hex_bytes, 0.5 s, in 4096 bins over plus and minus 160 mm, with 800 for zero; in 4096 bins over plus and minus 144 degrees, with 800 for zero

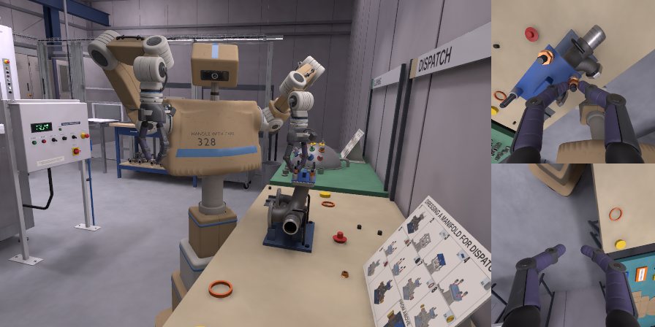R -255 171 818, 0 100 0, 84 0 -54, 24, tips 0 -20 145, 0 20 146. L 188 240 1030, 0 100 0, -84 0 -54, 11, tips 0 15 146, 0 -13 146. Base. Camera 523, 1 22 98, 100 -4 0

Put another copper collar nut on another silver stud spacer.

801802800800800800CF6800800800800800800806800806804801B6BFFA80081380A8007EA80C800800800
